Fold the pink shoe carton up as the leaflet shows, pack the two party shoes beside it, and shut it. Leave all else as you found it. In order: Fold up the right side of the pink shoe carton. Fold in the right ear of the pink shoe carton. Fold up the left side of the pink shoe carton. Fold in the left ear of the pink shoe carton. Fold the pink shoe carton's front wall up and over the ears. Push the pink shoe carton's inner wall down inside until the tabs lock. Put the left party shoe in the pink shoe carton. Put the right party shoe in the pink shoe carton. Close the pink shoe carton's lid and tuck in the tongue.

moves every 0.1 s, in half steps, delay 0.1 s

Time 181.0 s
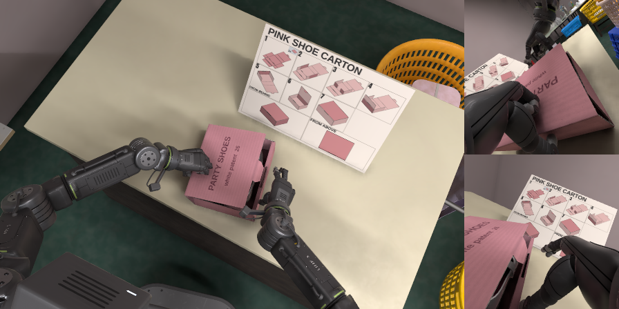C569 R524798332479591537549477584081t513493603i520590604m505589605r492534556l482533550e562748234 L480805345527596502404527494017t514494595i517465553m505463562r492466556l482467550e385753305

L504500498500502510500
hold
L501500498499500504500
hold
hold
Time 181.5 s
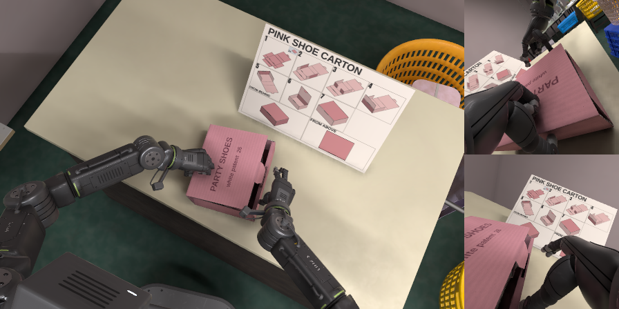C569 R525798332479591537549477584081t513493603i520590604m505589605r492534556l482533550e562748234 L480806345522598501403522495017t514494595i517465553m505463562r492466556l482467550e387751306

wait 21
L498500499501500503500
L498502499499500504500
L499502497501500506500
L501500498501500506500
L501500498500500507500
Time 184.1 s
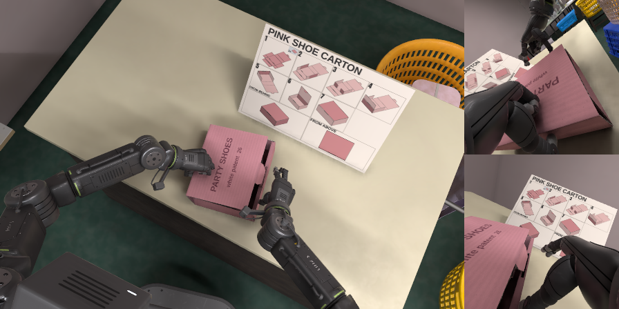C569 R525798332479591537549477584081t513493603i520590604m505589605r492534556l482533550e562748234 L480806345519598501402519495017t514494595i517465553m505463562r492466556l482467550e388751307

hold
L500500500499500504500
hold
hold
hold
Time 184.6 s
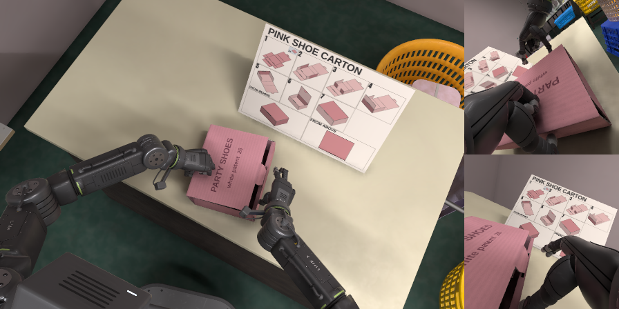C569 R525798332479591537549477584081t513493603i520590604m505589605r492534556l482533550e562748234 L480806345516599501401516495017t514494595i517465553m505464562r492466556l482467550e389750308

hold
hold
Rt499500500
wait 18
L502500497499500502500
L503500495501500503500
L506500495499500504500
L506500495499500504500
L508500496499500504500
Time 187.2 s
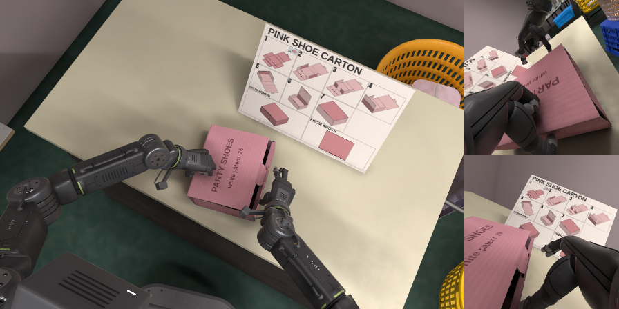C569 R524798332479591537549477584081t513493603i520590604m505589605r492534556l482533550e562748234 L481806344514599501401515495017t514494595i517465553m505464562r492466556l482467550e389750308

L508500496500500507500
Rt501500500 L508502496500500507500
L507502497500500507500
L507504497499500509500
L506504499499500509500
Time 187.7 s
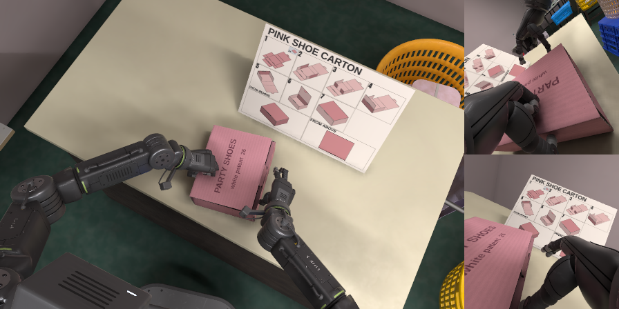C569 R525798332479591537549477584081t513493603i520590604m505589605r492534556l482533550e562748234 L483806344511599501401511495018t513495595i517465553m505463562r492466556l482467550e391749309

L503502499500500507500
hold
L500500500
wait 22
R497502501499498497500
R496498502493490495500 L501500498499500502500
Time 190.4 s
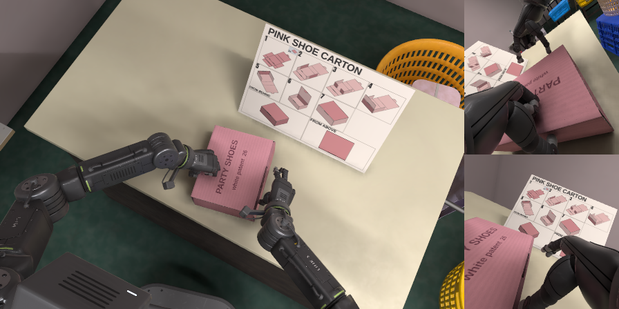C569 R525798332479591537549477584081t513493603i520590604m505589605r492534556l482533550e562748234 L483806344507600501400507495018t514495595i517465553m505463562r492466556l482467550e393749310

R494496505486480493500 L502500497501500503500
R493494507480472491500 L503500495499500504500
R493492510476468488500t499497500
R492492509478466487500 L502500497
R490494508479466485500t499497500
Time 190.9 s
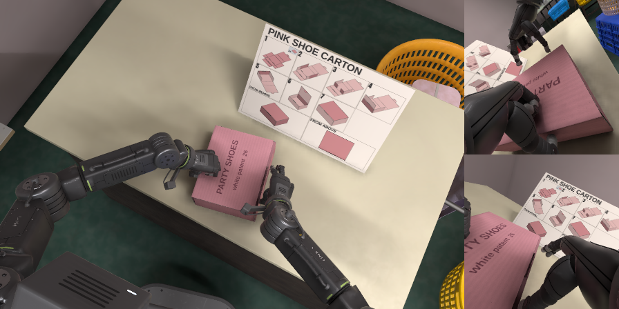C569 R524798333480595525536484592081t513492603i520590604m505589605r492534556l482533550e565744239 L484806344505600500400505495018t514495595i517465553m505463562r492466556l482467550e394748310

R487496505479468485500
R487498505479470485500
R489504505477476491500
R492508504476484496500
R494510501481492499500
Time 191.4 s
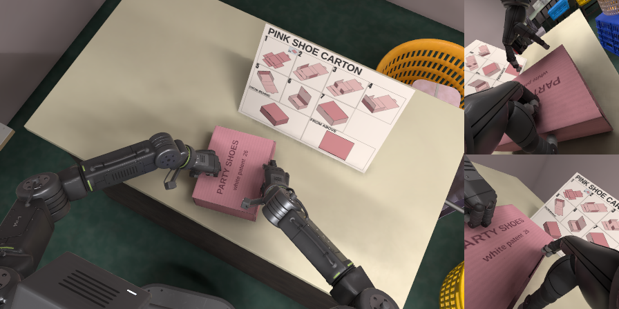C569 R522797334487599506513496599081t513489603i520590604m505589605r492534556l482533550e566739247 L484806344505600500400505495018t514495595i517465553m505464562r492466556l482467550e394748310

R497510501486496500500
hold
hold
hold
hold
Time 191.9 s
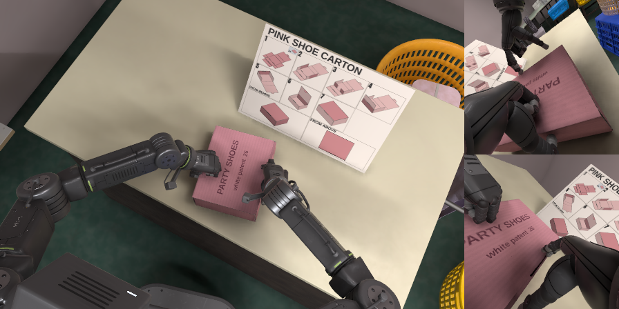C569 R521798335487599496509505599081t513489603i520590604m505590605r492534556l482533550e565738251 L484806343505600500400505495018t514494595i517465553m505463562r492466556l482467550e394748310

R497502498 L491494503
R499498497m501500501 L479486505
R499494497 L469468506
R502484497 L462452505
R497498498500500500500m500500501 L499500497
L511518495
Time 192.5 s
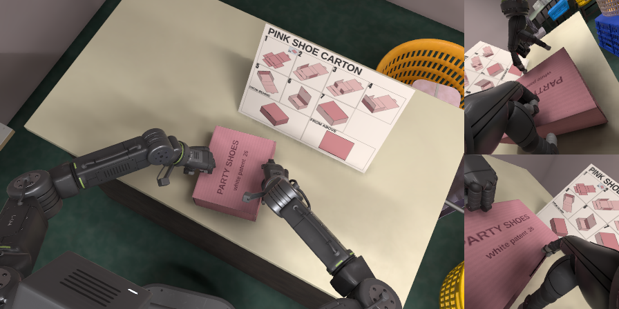C569 R522797335487599495509506599081t513489603i520590604m506590605r492534556l482533550e566738251 L479801345505600501400505494017t514494594i517465553m505463562r492466556l482467550e390747311

Rm499500500
hold
hold
R507462493m500500499 L473464503
R516430487500502500500 L454434507
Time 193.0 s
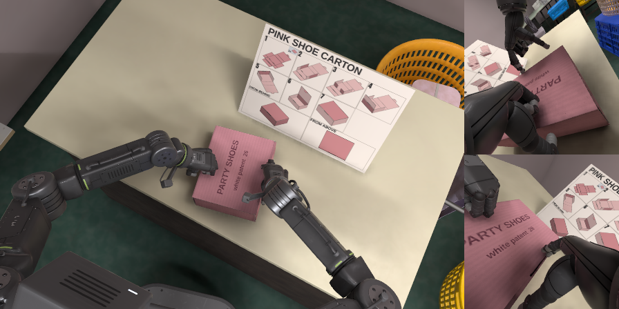C569 R521798334487599496509505599081t513489603i520590604m505590606r492534556l482533550e566738251 L482804344505600500400505495017t514494594i517465553m505463562r492466556l482467550e392748310

R515430489 L454434507
R507458490
hold
L498496499500500500500
hold
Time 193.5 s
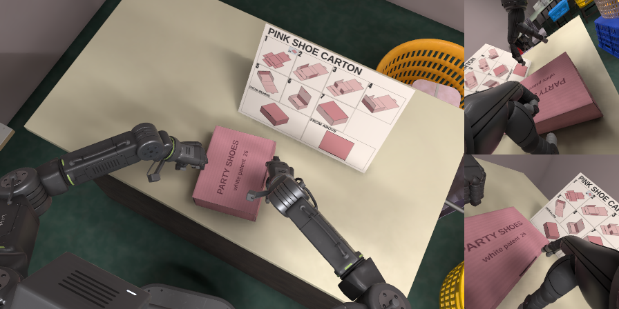C569 R524788333487599496510505599081t513489603i520590604m505590605r492534556l482533550e569733249 L475795345505600500400505495017t514494594i517465553m505463562r492466556l482467550e385744312

hold
hold
hold
hold
R496500499 L498500499
hold
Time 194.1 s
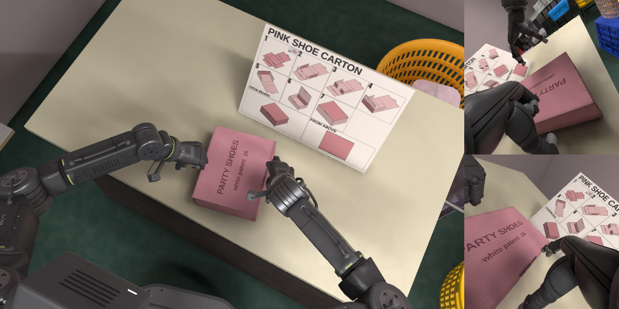C569 R524788333487599496510505599081t513489603i520590604m505590605r492534556l482533550e569733249 L475795345505600501400505495017t514494594i517465553m505463562r492466556l482467550e384744312

hold
hold
hold
R512488476512504494500 L455482505501500488500t499494496i501493523
R525478454522508489500 L413468510501500474500t499499499i497469540
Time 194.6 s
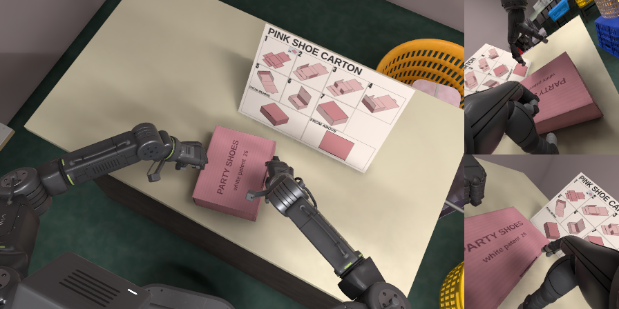C569 R524788333488599497511504599081t513489603i520590604m505590605r492534556l482533550e569733248 L474795345506600501400506495015t513492594i517465558m505463562r492466556l482467550e383744311

R530468436531510483500 L378454515502498465500t499506505i498467541
R531464431534510482500 L366448514502500462500t500512511i496460528
R531464434536510483500 L365446516502500462500t501515510i496471512
R533468435536510483500 L374450517502500462500t501512505
R533468435536510483500 L410464513502500472500t500507501i499491499
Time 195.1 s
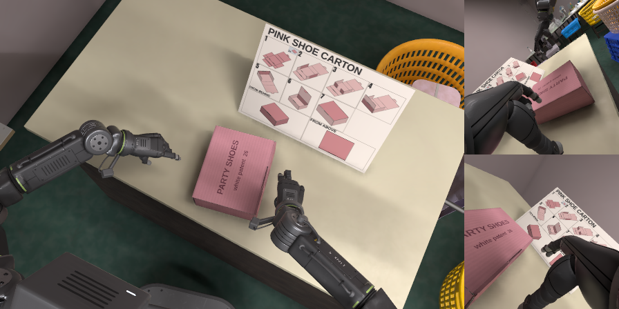C569 R532781320500598522517478596081t513489603i520590604m505590605r492534556l482533550e575727231 L449784348532595502405532495056t513507604i513414605m505463562r492466556l482467550e358741300

R531468438533510484500 Lt499503499
R521476456524508490500
L496498499498500499500
R503496492504502498500
hold
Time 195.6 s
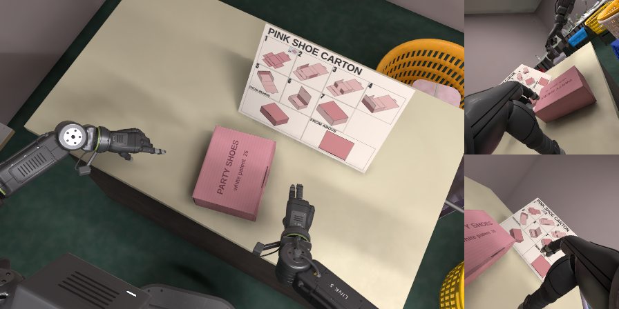C569 R536777313508593537520462591081t513489603i520590604m505590605r492534556l482533550e577721222 L443782350538593503408538495060t513510603i513411604m505463562r492466556l482467550e354741297

hold
hold
hold
hold
hold
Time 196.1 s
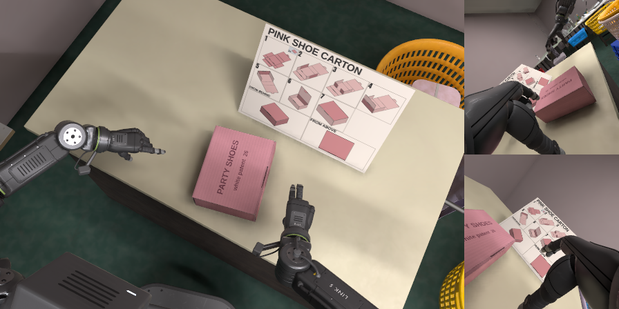C569 R536777312509593536520463591081t513489603i520590604m505590605r492534556l482533550e577721222 L443782349538593502408538495060t512510603i513411604m505463562r492466556l482467550e354741297

hold
hold
hold
hold
hold
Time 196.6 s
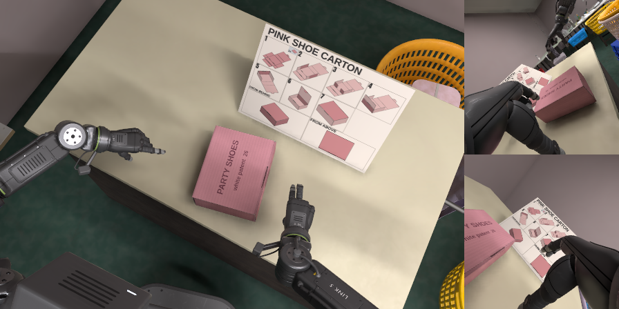C569 R536777313509593536520463591081t513489603i520590604m505590605r492534556l482533550e577721222 L443782350538593502408538495060t512510603i513411604m505463562r492466556l482467550e354741297

done
